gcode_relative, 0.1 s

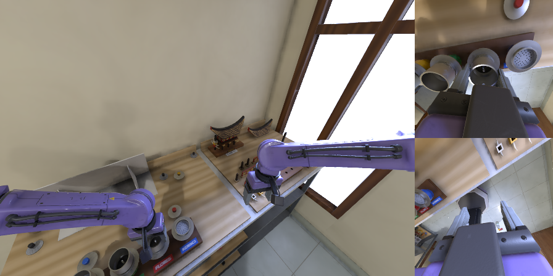R 392 -242 245, 0 0 -100, 0 -100 0, 74. L 368 131 138, 0 -1 -100, 2 -100 1, 59. Base. Camera 138 -15 714, 80 -14 -58, -18 -98 0

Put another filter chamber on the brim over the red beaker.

T2 G91 G1 X0.0 Y0.0 Z0.0 A0.0 B0.0 C0.0 S45.6
